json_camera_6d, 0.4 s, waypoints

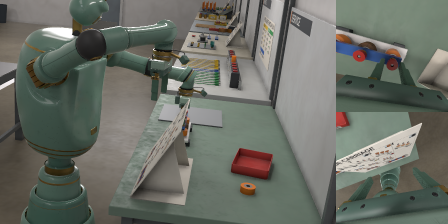R -30 -67 1624, -9 95 30, -26 26 -93, 110. L 68 37 2130, -10 95 30, -5 29 -95, 39. Base. Camera 769, 9 -95 -30
{"right": {"position": [-0.030, -0.067, 1.624], "rotation": [0.961, 0.162, -0.224, -0.261, 0.263, -0.929], "gripper": 0.110}, "left": {"position": [0.068, 0.037, 2.130], "rotation": [0.994, 0.106, -0.021, -0.051, 0.293, -0.955], "gripper": 0.039}, "base": [0.000, 0.000, 0.000]}

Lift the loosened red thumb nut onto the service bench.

{"right": {"position": [-0.030, -0.066, 1.624], "rotation": [0.961, 0.162, -0.224, -0.261, 0.263, -0.929], "gripper": 0.110}, "left": {"position": [0.067, 0.037, 2.130], "rotation": [0.634, 0.285, -0.719, -0.767, 0.117, -0.631], "gripper": 0.019}, "base": [0.000, 0.000, 0.000]}
